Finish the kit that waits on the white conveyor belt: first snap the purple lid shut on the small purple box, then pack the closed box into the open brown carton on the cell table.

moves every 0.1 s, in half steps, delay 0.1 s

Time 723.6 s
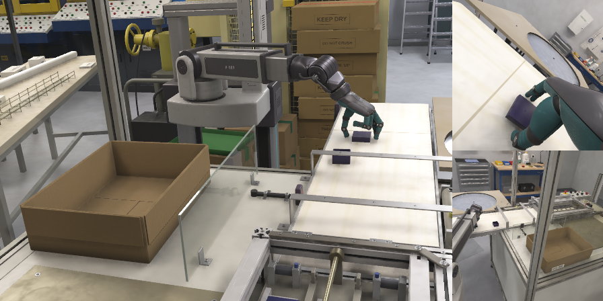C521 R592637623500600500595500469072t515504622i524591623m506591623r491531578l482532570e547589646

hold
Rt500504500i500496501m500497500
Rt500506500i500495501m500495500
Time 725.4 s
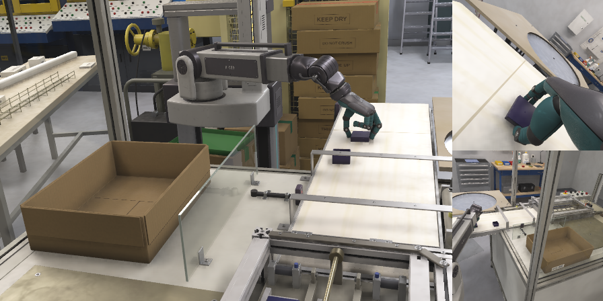C521 R592637623500600500595500469052t515511622i524578623m506579623r491531578l482532570e547589646

R497474498498502499500t501516497i499493499m500493498r500499497l501500498
R497462495498510499500t501524495i499489498m500489497r500499496l502499496
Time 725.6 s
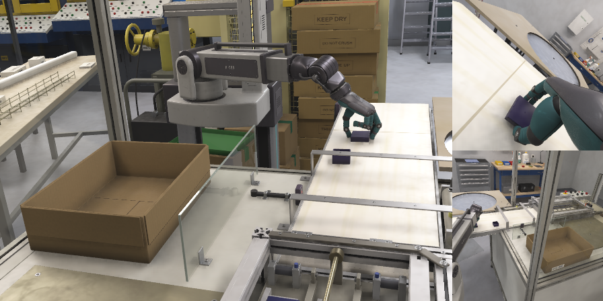C521 R592636623500600500595500469050t515513622i524578623m506579623r491531578l482532570e547587646

R493454489501522498500t502524494i499486498m500488497r500499496
R491458485501532498500t502524494i499485498m500488497r500499496l502499496
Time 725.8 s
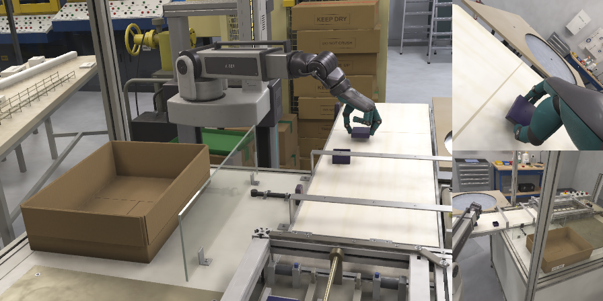C521 R592631623500600500593500464048t515515622i524578623m506578622r491530576l482531567e547583647

R488466483500536500500r500499496l501499496
R487476482500536500500r500499496l501499496
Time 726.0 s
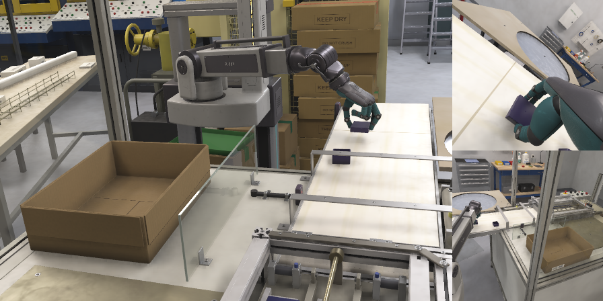C521 R591627621501600500588499453048t515515622i524578623m507578622r491530574l483531565e547580649

R485482478500538500500r500499496l501500496
R481488472500538500500r500499496l501500497
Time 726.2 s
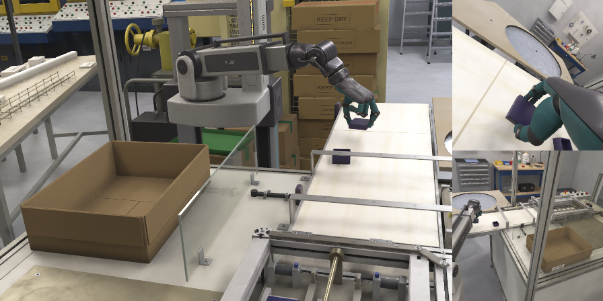C521 R590625619501600500581500441048t515515622i524578623m507578622r492529572l483530562e547579650

R479492468499538502500r500499496l501500497
R479496465499538502500r500499496
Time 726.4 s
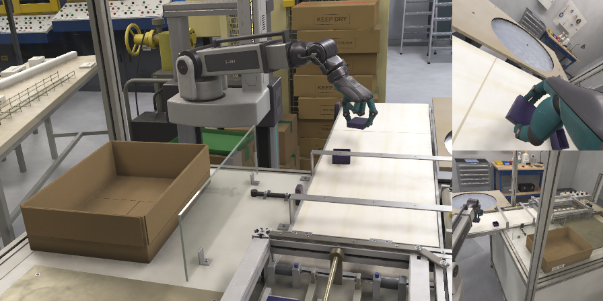C521 R589624617501600500574500433047t515515622i524578623m507578622r492529570l484530560e547578650

R479498465500538500500r500500496l500501498
R476500463500536500500
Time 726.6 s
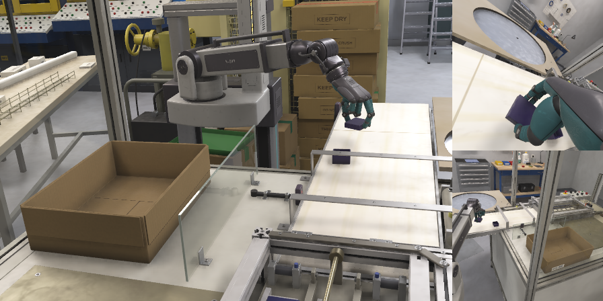C521 R586624612500600500561500421047t515515622i524578623m507578622r492528568l484530558e548578649

R476500463499536502500
R476500463499538502500r500500497
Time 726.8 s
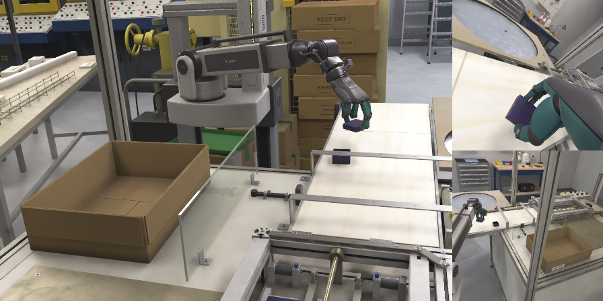C521 R584624609501600500550500414047t515515622i524578623m507578622r492528566l483531557e549578648

R476500463499538502500
R476500463500538500500
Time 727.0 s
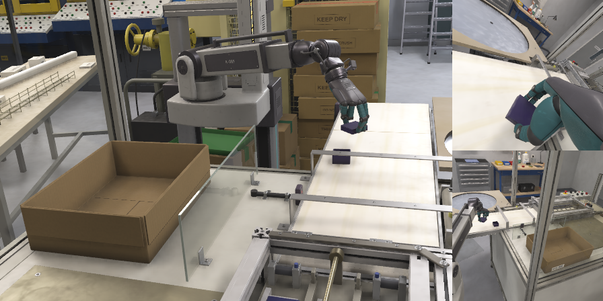C521 R582624605500600500538500407047t515515622i524578623m507578622r492528565l483531557e550578646

R478500464500538500500
R478500464499538502500
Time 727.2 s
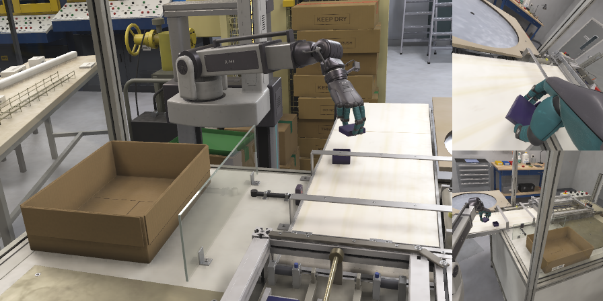C521 R579624601501600500524500403047t515515622i524578623m507578622r492528565l483531557e551578644

R476498463499536502500
R477498461500536500500
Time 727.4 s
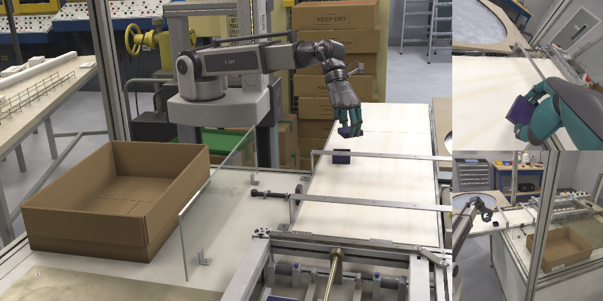C521 R577624597500600500511500401047t515515622i524578623m507578622r492528565l483531557e553578642

R476500460500536500500
R472502455499536502500
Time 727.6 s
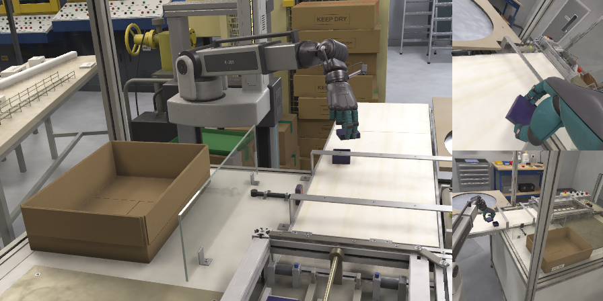C521 R575624593501600500497500400047t515515622i524578623m507578622r492528565l483531557e555578638

R469506449499534502500
R471512453500526500500
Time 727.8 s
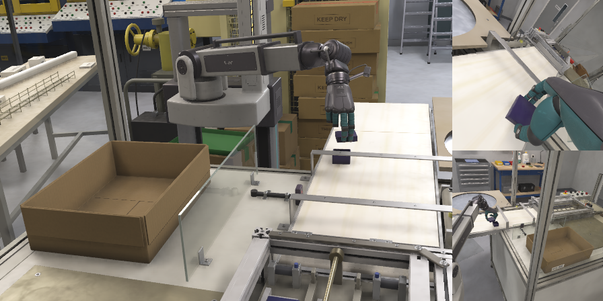C521 R572624588500600499484499401047t515515622i524578623m507578622r492528565l483531557e556578634

R479520468
R488518483500504500500
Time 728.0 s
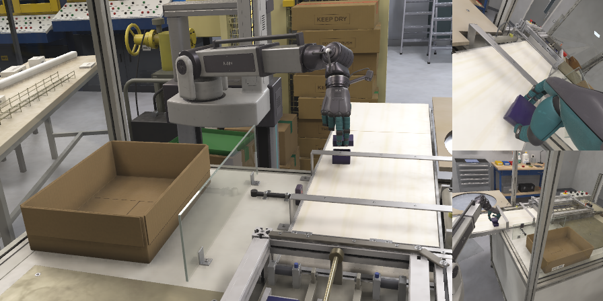C521 R569626584500600500476500403047t515515622i524578623m507578622r492528565l483531557e555580630

hold
R497502498
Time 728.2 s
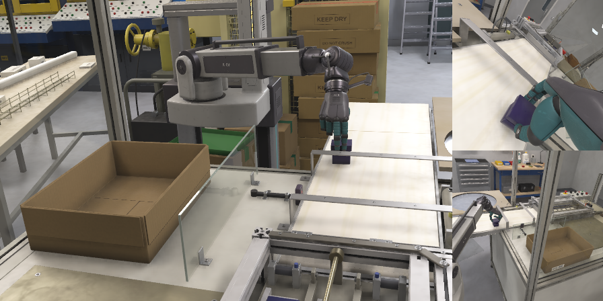C521 R569628583500600500475500403047t515515622i524578623m507578622r492528565l483531557e555581629

hold
Rt503524494m499487497r500501498
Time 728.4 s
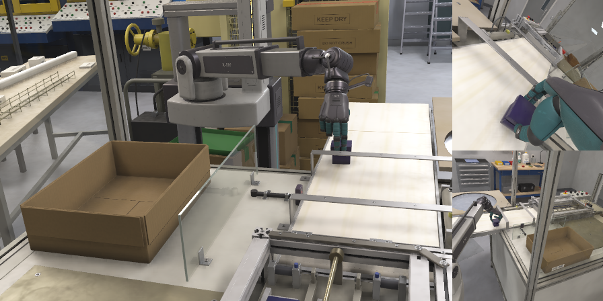C521 R569628583500600500475500403047t515515622i524578623m507578622r492528565l483531557e555581629

R500500500502500501500
R502506501505500504500
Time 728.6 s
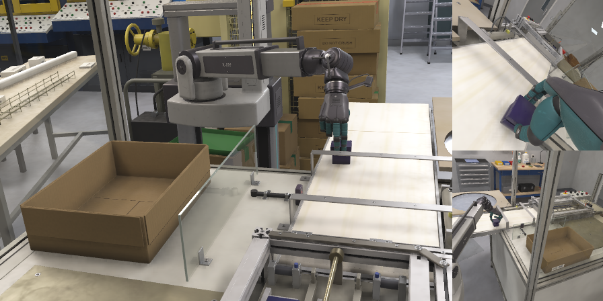C521 R569628583500600500476500403047t515515622i524578623m507578622r492528565l483531557e555581629

R500508500506500505500
R498508499
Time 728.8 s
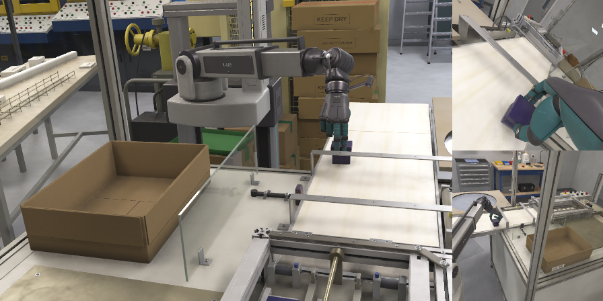C521 R569629583498600502475501403047t516515622i524577623m506577622r492529564l483531557e557581629

R497508500
R497508500
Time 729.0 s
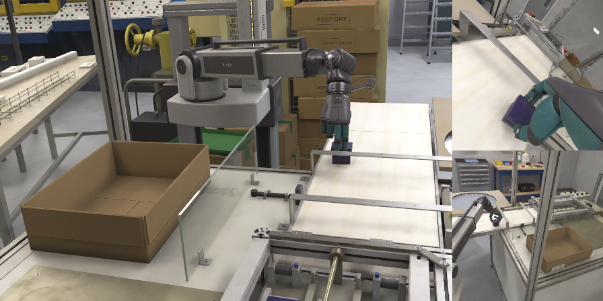C521 R569630583497600503475502403047t516515622i524577623m506577622r492529564l483531557e557582628

R498508499
R497508498
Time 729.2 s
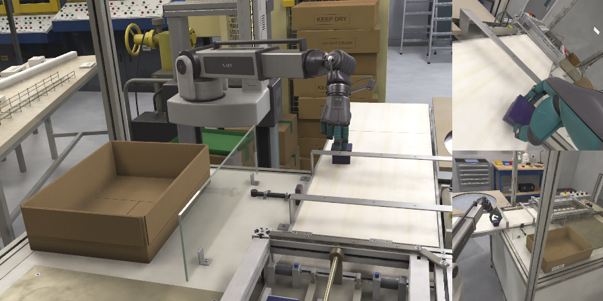C521 R569631583497600503475502403047t516515622i524577623m506577622r492529564l483531557e557583628

R497506498
hold
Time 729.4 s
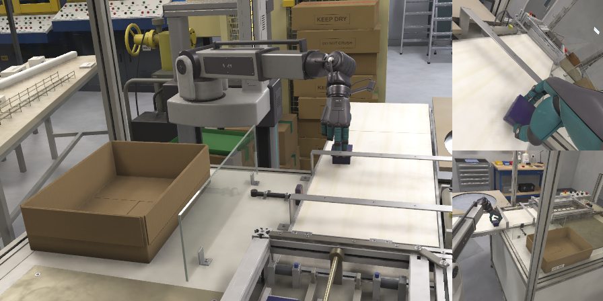C521 R569631583497600503475502403047t516515622i524577623m506577622r492529564l483531557e557583628

hold
hold
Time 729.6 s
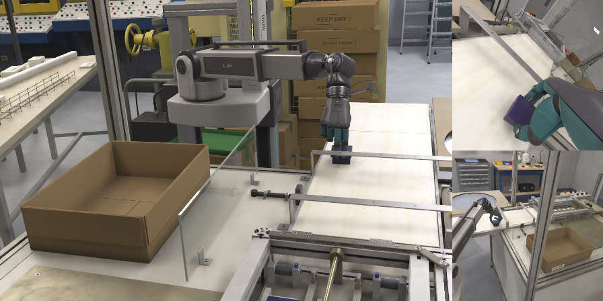C521 R569632583497600503475502403047t516515622i524577623m506577622r492529564l483531557e557583628

R497506500
R497512500
R498512499
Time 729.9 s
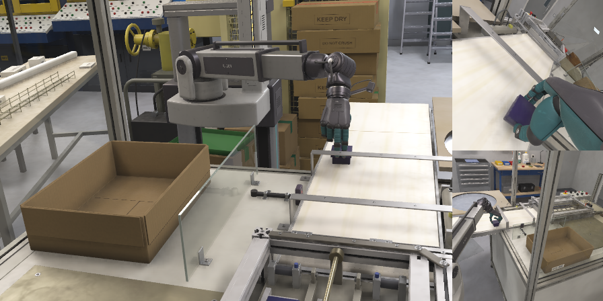C521 R569632583497600503475502403047t516515622i524577623m506577622r492529564l483531557e557584628

R498508499
R498508499
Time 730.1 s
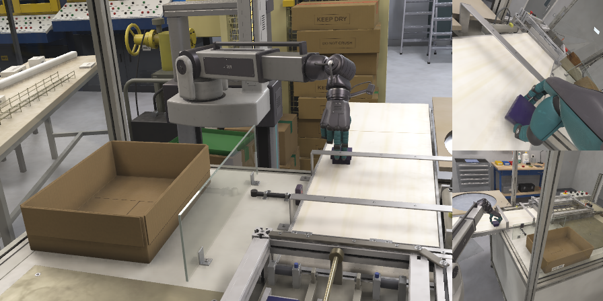C521 R569633583497600502475502403047t516515622i524577623m506577622r492529564l483531557e557585628

R498508499t501524494m500488497
hold
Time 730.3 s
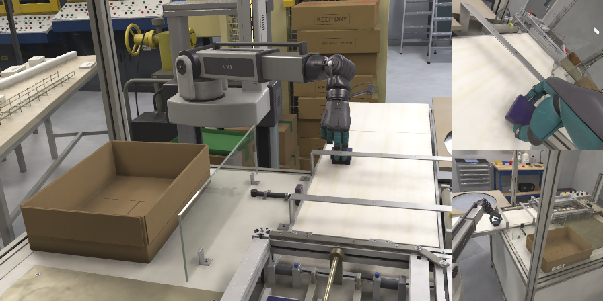C521 R569634583497600502475501403047t516515622i524577623m506577622r492529564l483531557e557585628

hold
R498500499
R498492499
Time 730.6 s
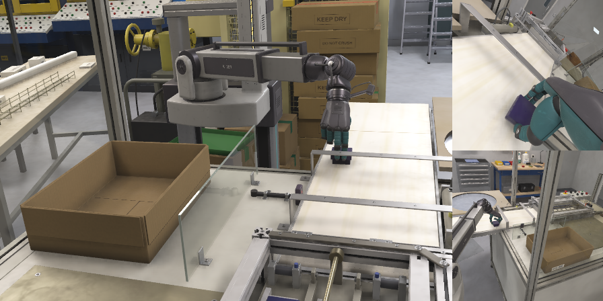C521 R569633583497600502475502403047t516515622i524577623m506577622r492529564l483531557e557585628

R497480498
R496470499
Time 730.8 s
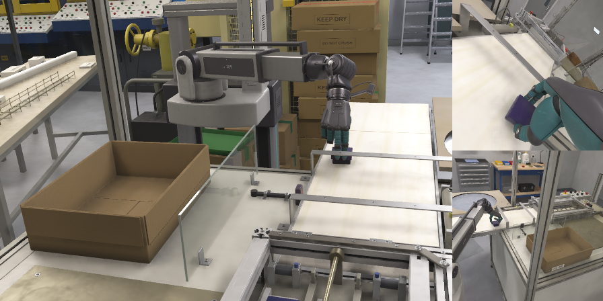C521 R569632583497600503475502403047t516515622i524577623m507577622r492529564l483531557e557584628

R497468500
R497472500
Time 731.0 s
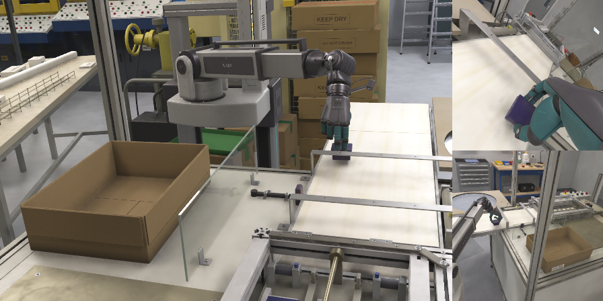C521 R569629583497600502475502403047t516515622i524577623m507577622r492529564l483531557e557581628

R498482499
hold
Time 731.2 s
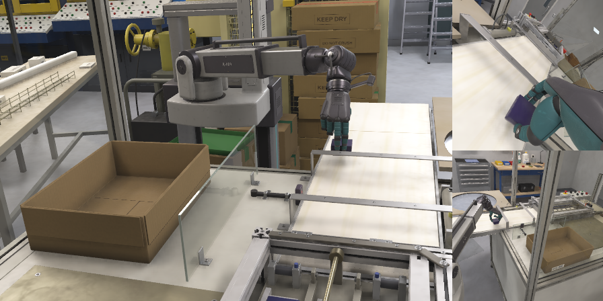C521 R569626583497600502475502403047t516515622i524577623m507577622r492529564l483531557e557579628

hold
hold
R488480496
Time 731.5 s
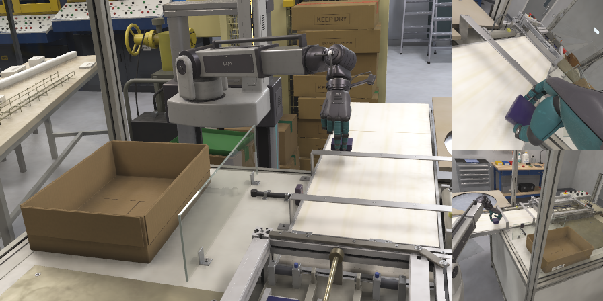C521 R569626583497600503475502403047t516515622i524577623m507577622r492529564l483531557e557579628

R478456492
R466432488
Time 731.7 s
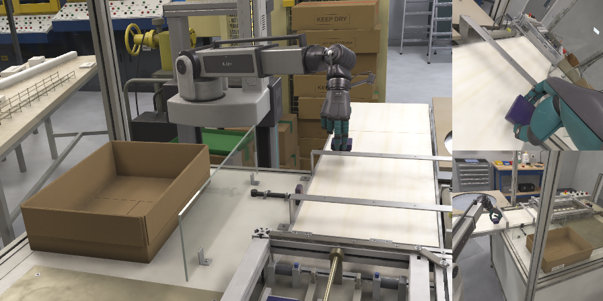C521 R568625583497600503475502403047t516515622i524577623m507577622r492529564l483531557e556578628

R457418486
R447410483
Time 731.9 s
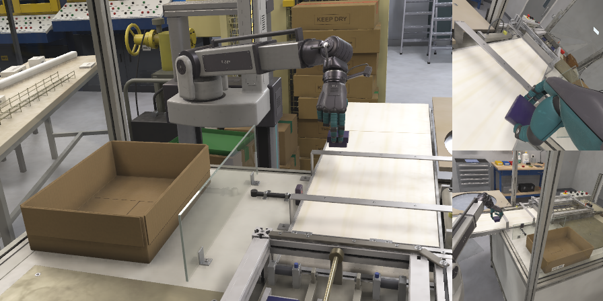C521 R564616582498600503476502403047t516515622i524577623m507577622r492529564l483531557e552568627

R440410482
R429418477500502500500
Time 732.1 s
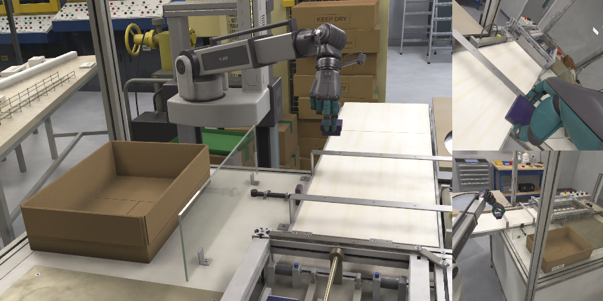C521 R559607580498600503476502403047t516515622i524577623m507577622r492529564l483531557e547560625

R419428473
R408442470498502499500
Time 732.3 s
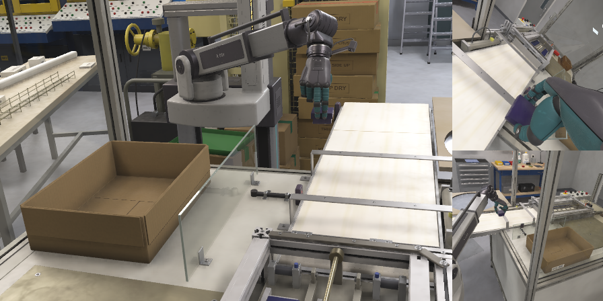C521 R551598578498600503475502403047t516515622i524577623m507577622r492529564l483531557e540554623

R403454471
R397470469499502502500t500524494
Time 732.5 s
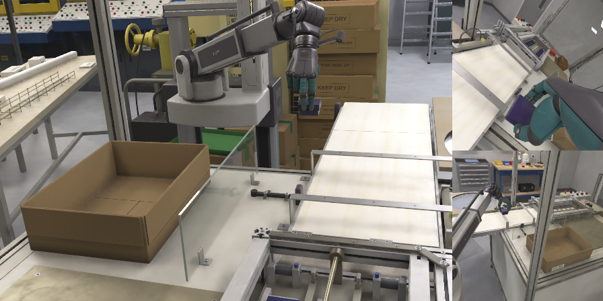C521 R542592575499600502474502403047t516515622i524577623m507577622r492529564l483531557e531550621

R394482466499504502500
R392492465
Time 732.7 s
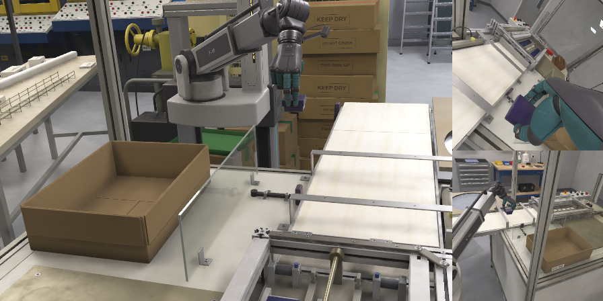C521 R531590572498600502474501404047t515515622i524577623m507578622r492529564l483531557e522548618

R391498467498502499500
R391500467
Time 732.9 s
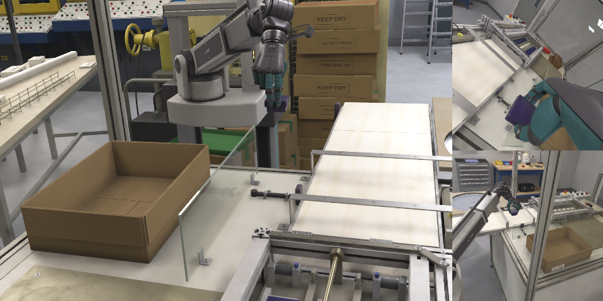C521 R520589568499600502473501404047t515515622i524577623m507578622r492529564l483531557e513548616

R391500467500502500500
R393500468
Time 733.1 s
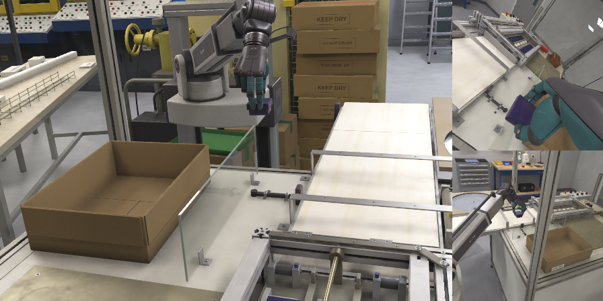C521 R508589565499600501473501404047t515515622i524577623m507578622r492529564l483531557e503548613

R393500468499502502500
R391500467497504500500
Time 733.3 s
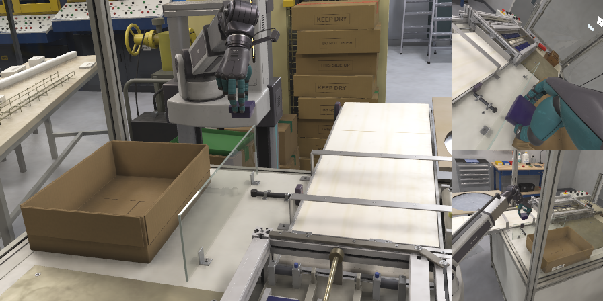C521 R497589561499600502472501404047t515515622i524577623m507578622r492529564l483531557e494548610

R391500467
R393500468498502499500
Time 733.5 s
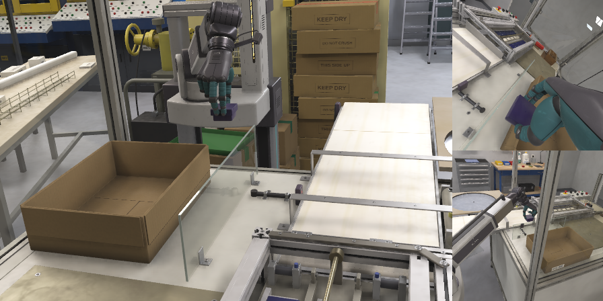C521 R486589558499600501471501404047t515515622i524577623m507578622r492529564l483531557e485548607

R393500468
R391500467500502500500t503524494
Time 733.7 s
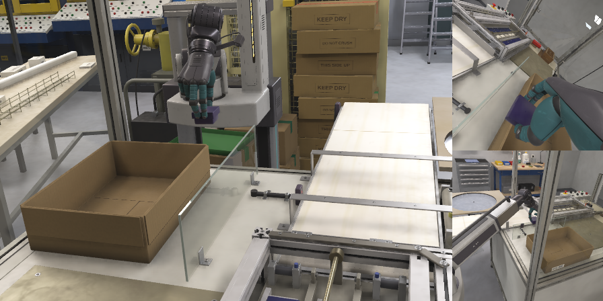C521 R475589555500600501471501404047t515515622i524577623m507578622r492529564l483531557e476548604

R391502467500504500500
R393512468
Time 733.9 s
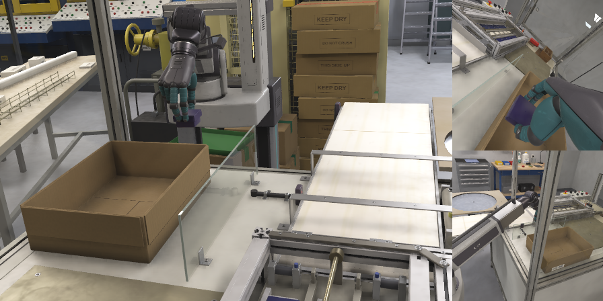C521 R467589552500600501470501405047t515515622i524577623m507578622r492529564l483531557e471548602

R396526470
R406546473
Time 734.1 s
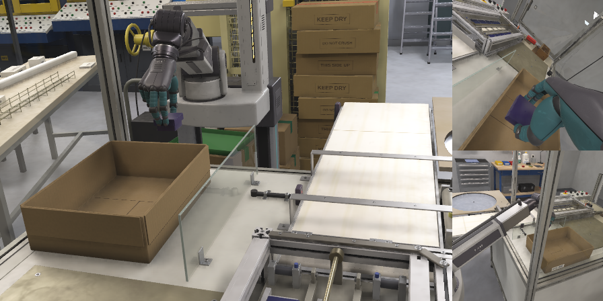C521 R455590549500600501469501405047t516515622i524577623m507578622r492529564l483531557e462549599

R418564475
R438584481
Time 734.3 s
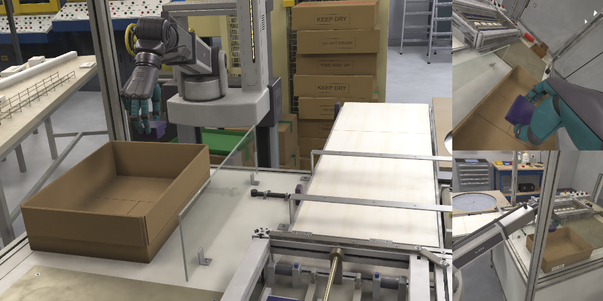C521 R443596545500600501469501405047t516515622i524577623m507578622r492529564l483531557e450556595

R456598488
R477606494
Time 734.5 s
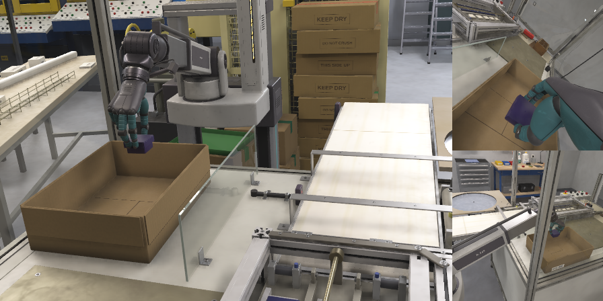C521 R437606543500600501469501405047t516515622i524577623m507578622r492529564l483531557e446564594

R488606498
R497600500
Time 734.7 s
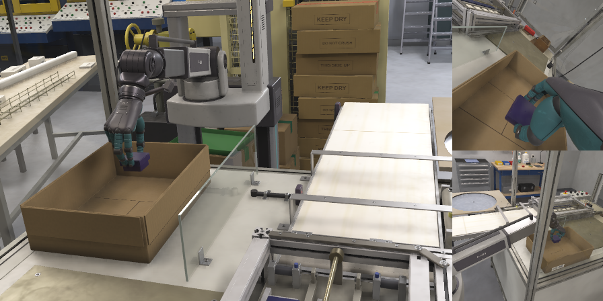C521 R435617543500600501469501405047t516515622i524577623m507578622r492529564l483531557e445574594

R499588502
R500566500
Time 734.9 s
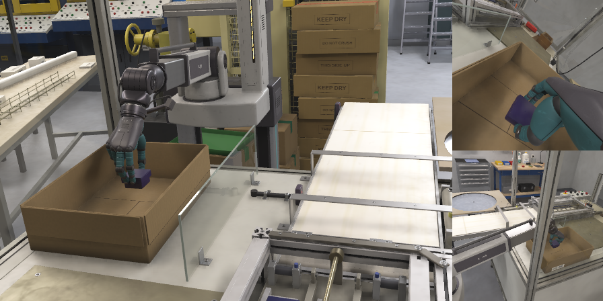C521 R435628543500600501469501405047t516515622i524577623m507578622r492529564l483531557e445582594

R498544499
R497532500
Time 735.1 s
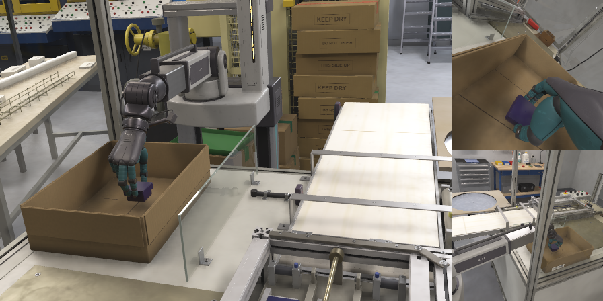C521 R435633543500600501469501405047t516515622i524577623m507578622r492529564l483531557e445585594

R499524502
R499514502
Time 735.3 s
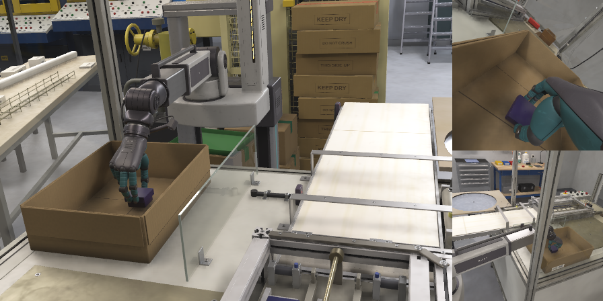C521 R435637543500600501469501405047t516515622i524577623m507578622r492529564l483531557e445589594

hold
hold
